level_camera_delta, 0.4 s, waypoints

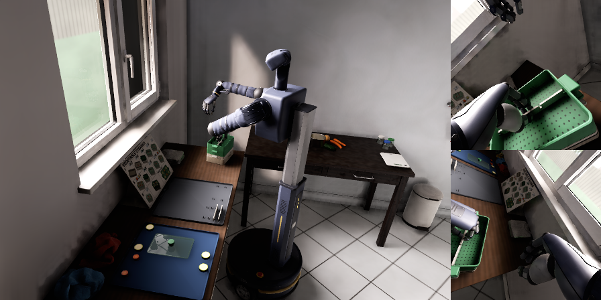R -71 831 2227, 0 100 0, -77 0 -64, 14, tips 15 32 125, 21 61 125, 4 61 126, -12 62 122, -28 63 109. L 18 984 2065, -9 100 3, 93 10 -36, 0, tips 15 -38 124, 24 -53 125, 7 -53 125, -9 -41 58, -21 -38 54. Base. Camera 1119, 2 45 89, 100 -5 0

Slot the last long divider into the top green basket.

R500500500500500500499t500500500i500500500m500500500r500500500l500500500 L500500500500500500509t500505500i500495500m500495500r500500500l500499500 B500500500
